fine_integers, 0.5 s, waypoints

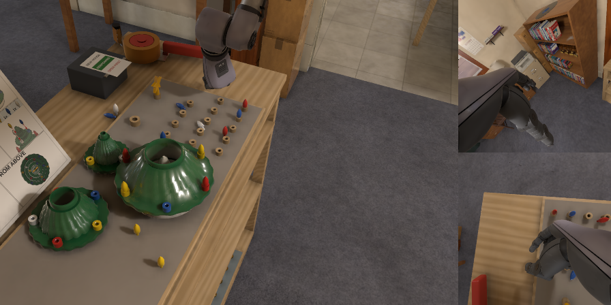R -51 -504 933, -36 -69 -63, -2 68 -73, 12, tips 15 27 124, 22 65 126, 5 43 74, -11 40 66, -27 38 60. L 488 386 1466, 0 0 -100, -100 0 0, 96, tips 15 12 123, 26 -105 124, 5 -106 125, -16 -106 122, -40 -102 103. Base. Camera 744 80 1614, -60 -38 -71, -59 80 7
-5132,-50401,93256,-1859,-25529,11146,1216,1514,2726,12431,2209,6535,12576,500,4347,7438,-1130,4003,6622,-2702,3753,5971,48827,38592,146627,-22197,22215,-1,9600,1501,1197,12309,2592,-10543,12444,500,-10619,12530,-1612,-10633,12169,-3972,-10202,10319,0,0,0

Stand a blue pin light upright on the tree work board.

-2199,-43706,92663,3990,-28449,5152,1233,1520,2681,12438,2203,6564,12582,500,4352,7464,-1134,4002,6633,-2702,3753,5891,48820,38601,146661,-22194,22215,-5,9600,1501,1197,12309,2592,-10543,12444,500,-10619,12530,-1611,-10632,12169,-3972,-10202,10319,-28,15,-1
